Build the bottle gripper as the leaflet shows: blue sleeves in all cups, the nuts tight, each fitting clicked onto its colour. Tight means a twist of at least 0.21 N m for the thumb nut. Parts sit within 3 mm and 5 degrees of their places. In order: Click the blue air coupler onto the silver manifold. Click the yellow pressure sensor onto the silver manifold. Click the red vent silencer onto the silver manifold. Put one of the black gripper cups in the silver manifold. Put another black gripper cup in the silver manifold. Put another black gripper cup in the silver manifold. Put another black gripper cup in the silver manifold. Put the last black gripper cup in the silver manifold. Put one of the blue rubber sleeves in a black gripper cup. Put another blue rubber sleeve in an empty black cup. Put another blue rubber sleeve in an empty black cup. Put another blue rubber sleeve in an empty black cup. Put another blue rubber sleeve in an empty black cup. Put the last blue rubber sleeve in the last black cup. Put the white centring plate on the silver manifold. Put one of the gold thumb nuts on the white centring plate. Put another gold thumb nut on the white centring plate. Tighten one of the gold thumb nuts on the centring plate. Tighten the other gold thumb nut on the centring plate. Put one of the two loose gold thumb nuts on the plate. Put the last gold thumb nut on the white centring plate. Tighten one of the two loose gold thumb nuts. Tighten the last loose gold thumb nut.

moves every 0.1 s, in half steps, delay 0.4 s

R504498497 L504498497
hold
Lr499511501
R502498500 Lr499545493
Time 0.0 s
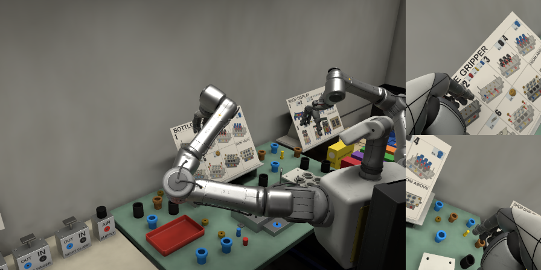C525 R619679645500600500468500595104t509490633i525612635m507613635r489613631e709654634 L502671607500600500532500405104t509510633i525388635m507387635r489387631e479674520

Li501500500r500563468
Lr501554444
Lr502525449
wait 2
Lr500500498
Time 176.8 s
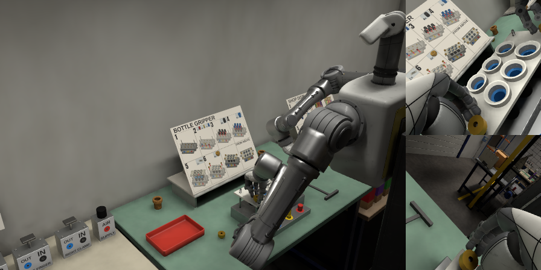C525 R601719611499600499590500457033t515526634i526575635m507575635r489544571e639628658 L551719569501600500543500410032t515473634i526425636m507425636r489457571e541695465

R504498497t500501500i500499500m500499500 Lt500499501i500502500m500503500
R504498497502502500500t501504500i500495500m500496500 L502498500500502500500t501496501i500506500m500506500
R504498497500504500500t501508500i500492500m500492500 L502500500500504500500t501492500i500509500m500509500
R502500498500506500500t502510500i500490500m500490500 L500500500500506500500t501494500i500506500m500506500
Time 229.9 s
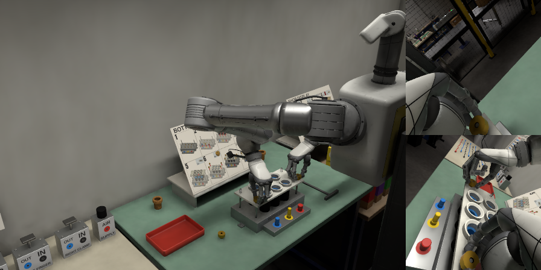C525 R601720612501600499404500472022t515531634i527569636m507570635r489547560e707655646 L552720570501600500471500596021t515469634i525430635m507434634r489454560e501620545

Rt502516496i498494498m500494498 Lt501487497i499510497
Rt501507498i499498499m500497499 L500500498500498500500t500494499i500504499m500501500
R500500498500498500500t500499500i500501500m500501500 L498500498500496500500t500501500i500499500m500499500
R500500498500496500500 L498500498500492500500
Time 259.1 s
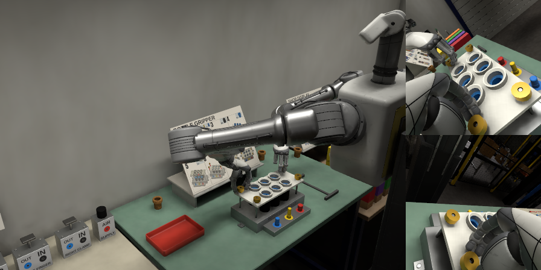C525 R587719629499600500503500400032t515527634i526574635m506575635r489543571e660634661 L536719587499600498429498429033t515474634i525425635m507425635r489456571e490639493

R502498500504412497500e428492480 L502498502503404504500
R500498500504430497500 L504498499503424504500
R500498500502462498500 L502498500501460504500
hold
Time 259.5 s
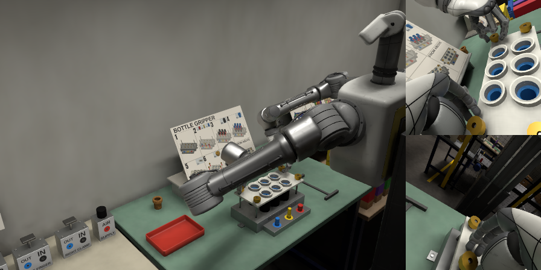C525 R586719629499600499565500424032t515527634i526574635m506575635r489543571e644634658 L537719587501600499495499400033t515474634i525425635m507425635r489456571e505667480

L502498500500498502500
hold
hold
hold
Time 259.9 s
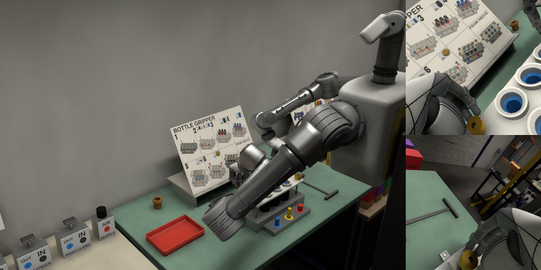C525 R586719629500600500590500456032t515527634i526574635m506575635r489543571e637633656 L537719587501600500538500408033t515474634i525425635m507425635r489456571e514678481

R504500499 L504498497
R504502501
hold
hold
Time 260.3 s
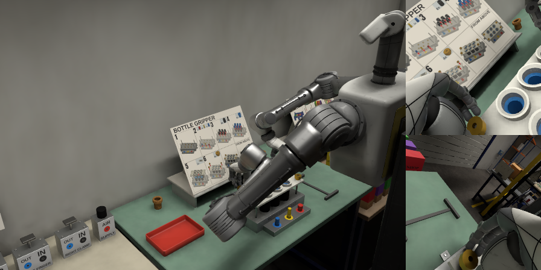C525 R586719629500600500590500456032t515527634i526574635m506575635r489543571e637633656 L537719587500600500539500408033t515474634i525425635m507425635r489456571e514678481

hold
R504498497500502500500t500503500i500497500m500497500 Lt501496500i500503500m500502500
Rt501506500i500494500m500494500 L500498500500502500500t501493500i500506500m500506500
R504498497500504500500t501509500i500491500m500491500 L500498500500504500500t502490500i500509500m500509500
R502498500500506500500t500501500i499495500m500495500 L502498500500504500500t500500499i500505500m500507500
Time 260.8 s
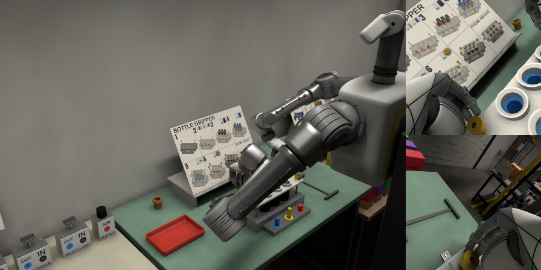C525 R586719629500600500590500456032t515527634i526574635m506575635r489543571e637633656 L537719587500600500539500408033t515474634i525425635m507425635r489456571e514678481

R502500500500508500500t500499500i499500500m500495500 L502498500500508502500t500497499i500501500m500501500
R502500500500512500500t501506499i499496499m500498499 L502500500500514502500t501490497i499503498m500503498r500500499
R502498500500524502500t501514497i499493498m500496498r500500498 L504498497500522500500t502483496i499506498m500505497r500500497
R500498500500538502500t502520494i499490497m500494496r500500497 L502498498500536500500t502480494i499508497m499507496
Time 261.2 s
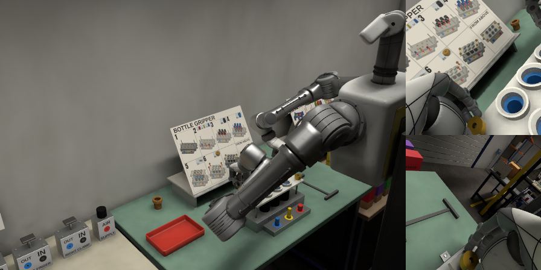C525 R587719629500600500588500453024t515529635i526569636m506569636r489543571e638634656 L537719587500600500537500407024t515470635i526431636m507430636r489456571e514678481

R502500500500564500500t501514496i499492498m500495498r500500497e538504511 L502498500500562500500t502481495m499508497r500500497e439424501
R502500500500590500500t501513497r500500497 L502498500500586498500t502482495r500500497
R504498499500602500500t501514496r500500497 L504498501500598498500t501482495r500500497
R504498499498604502500t501516496i498491498m500494498r500500497e589502517 L504498501500600498500t501482495r500500497
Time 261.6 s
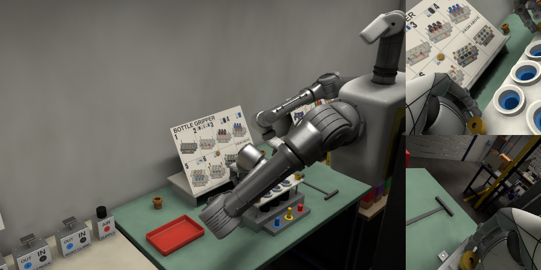C525 R586719629500600500579500438022t515531635i526569636m507568635r489544569e641634657 L537719587499600500520500402022t515469634i526431635m507430635r489456569e509673480

R504498499498602502500t502518495i498491497m500493497r500501497 L502496500500596498500t501482495r500499497
R504498499498598502500t502519494i498490497r500501497 L502498500500594498500t501481495r500499497e460384599
R504498499500598502500t502519494r500501497 L502498500500592498500t501482495r500499497
R504500499500598502500t502519494r500501497 L502496500500594498500t501482495
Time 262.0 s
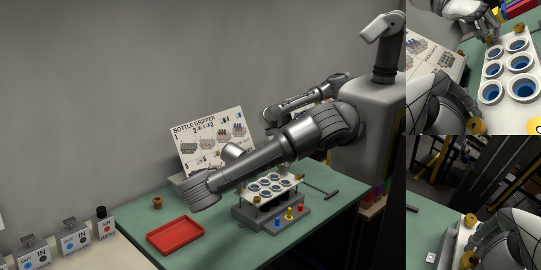C525 R586719629501600501519501402022t515530634i526569636m507568635r489544566e657635661 L537720587499600499453499412022t515469634i526432635m506431635r489456565e493648487

R504500499500600502500t502518495 L504496501498596498500t501482495r500499498
R503498495501600504500t502518495r500501499e599560469 L504498501498596498500t501482495
R505498495501600504500t501518495r500501499e601606445 L506498501498598498500t501482495r500498499
R505498495501602504500t502519495i498491497e586632423 L506496501498600500500t501482495
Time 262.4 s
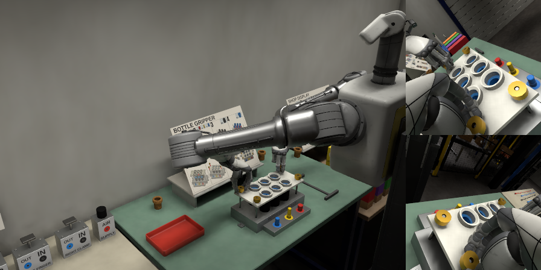C525 R586719629502600501449501414022t515531634i526569636m507568635r489545562e675634662 L536719587499600501408499462022t515469634i526431635m506430635r489455561e488630505

R503498493501604504500t502519495e559646404 L506498499498602500500t501482495
R503498493503606504500t502519495 L506498499498602500500t501482494
R501498496504608501500t502519494 L506498499498602502500t501482495
R501498496504608499500t502518494i498490497 L506498499498602502500t501482495e540494579
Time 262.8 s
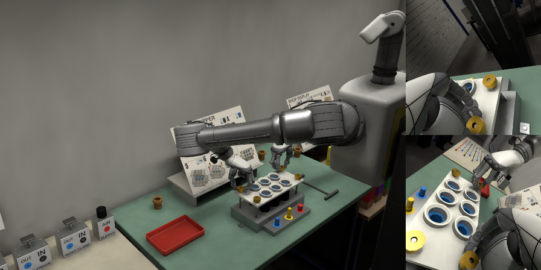C525 R586719629502600499404502472022t515530634i526568636m507568635r489546560e694652652 L536719587500600501405500532022t515469634i526431635m506431635r489453560e492632522

R501498494502602500500t502518495 L506498497498596502500t501482495
R499498496502592500500t502518495 L506498497498588502500t501482495
R501496496504564499500t502518495 L506498497498562502500t501482495
R501496494504528499500t502518495 L506498497498528502500t501482495
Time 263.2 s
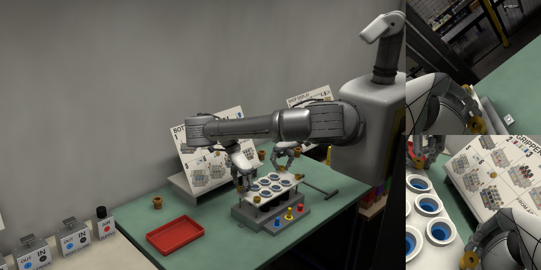C525 R587719629500600499413501548022t515531634i526569636m507568635r489546560e696680630 L536719587501600501453499588022t515469634i526431635m506431635r489453560e499631539

Rt502518495 Lt500482495m501507497
Rt502518495 L506496497500502500500t500482495
R499496496502500498500t501518495 Lt500482495
Rt501518495 L506498497t500482495
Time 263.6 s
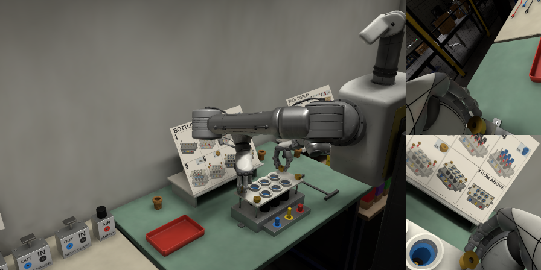C525 R587719629499600499444500583022t515531634i526569636m507568635r489546560e687692617 L536719587500600500495500600022t515469634i526431635m506431635r489453560e503630545

Rt501517495 Lt500483495i498508498
Rt501508498i499495499m500497499 Lt500492498i499504499m500503499
R501498496500496500500t500499500i500501500m500499500 L504498497500498500500t500501500i500500499m500500501
R501498496500492500500m500501500 L504498497500494500500i500499500m500499500
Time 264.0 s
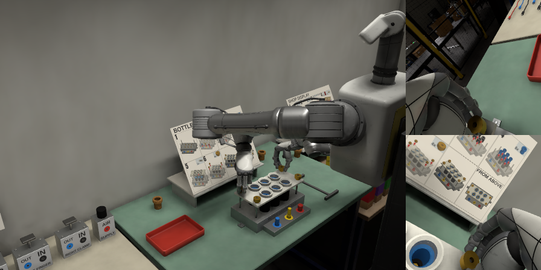C525 R587719629500600500444500583022t515531634i526569636m507568635r489546560e686692617 L536719587500600500496500600022t515469634i526431635m507430635r489453560e503630545

R501498496500490500500i500501500 L504498499500488500500t500501500
R501498496500482500500t500499500m500501500e515482522 L504498499500480500500i500499500m500499499
R501498496500470500500t500498500i500501500m500501500 L502498498500472500500t500501500i500499500m500498500
R500498498500446502500t499496500i500505500m500504500r500499501 L500498498500450500500t499504500i500497500m500497500e489502481
R500498498500418502500i499505499m500505499r500498505 L500500498500422500500i500497500
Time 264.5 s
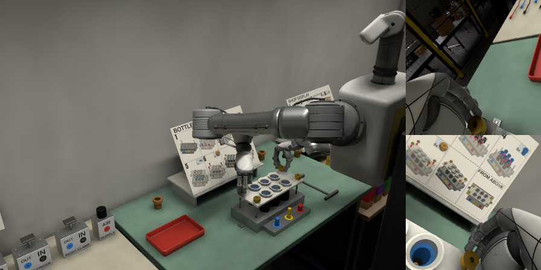C525 R587719629500600500441500581025t515529634i526571636m507570635r489546560e687692618 L537719587500600500493500600025t515471634i526429635m507429636r489453560e503631545

R502498500498400500500t500498500i499503499r500497507 L499498496500404500500r500501502
R502496500498394500500i499500500m500501500r500498507 L499498496500400500500i499500500m500499500r500502505e468510432
R500496500498394502500i500499500r500500506 L497498496502400500500t500499500r500501505e465500424
R500496500496396503500r500500504 L497498496502398498500r500501506
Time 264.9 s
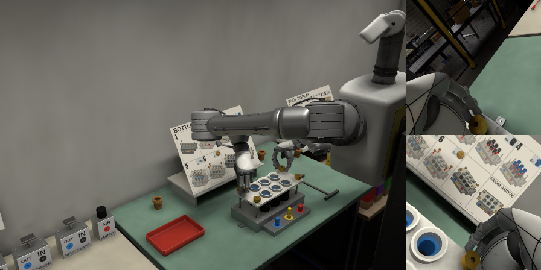C525 R587719629500600501419500559031t515527634i526574636m507573635r489546561e695682628 L537719587500600500463500593030t515473634i526426635m507427635r489453560e500631540

R500494502496398501500t500501500 L499498494502400498500r500501505
R501494504498400500500r500500501e418378573 L499498494502402498500r500501505e473494413
R500496502498400498500 L499498496502402500500i500499500r500501503
R500494500498396498500 L499500496502400500500r500501502
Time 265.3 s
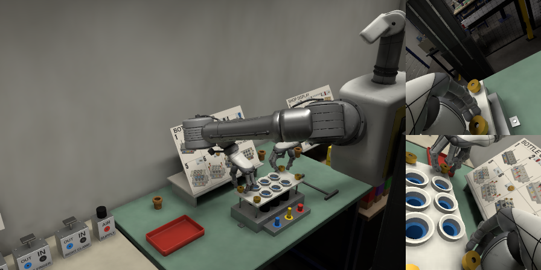C525 R587720629501600501401501484033t514526634i525575635m507575635r489543569e696656650 L537719587499600500410499544032t515474634i526426635m507425635r489454565e493632524

R497492496496394499500 L501500494504400499500e491514412
R497494494498396498500 L505496495504404497500e510572393
R499496496500398498500 L507496495504404497500e536620388
R499496496499396496500 L503498495504400501500
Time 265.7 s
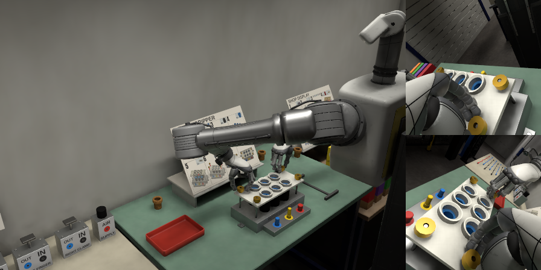C525 R587720630500600502438502421032t515527634i526575635m507575635r489543571e679637661 L536719587499600498404498472032t515473634i525425635m507425635r489456570e488630507

R499496496499394496500 L504498497505398503500
R500498498500394498500 L504500497504398501500
R500500500502398498500 L502500500502400502500
R502498500504406497500 L502498500501408504500
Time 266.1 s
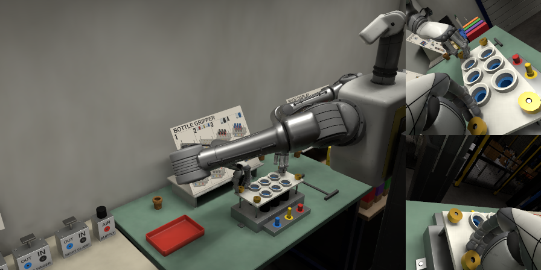C525 R587719629499600500510501400032t515527634i526575635m507575635r489543571e658636660 L537719587501600498447498415032t515473634i525425635m507425635r489457571e494650486

R502498498502428498500e443492484 L504496499501430504500
R502498498502462498500 L504498499501464504500
L504500499501490504500
hold
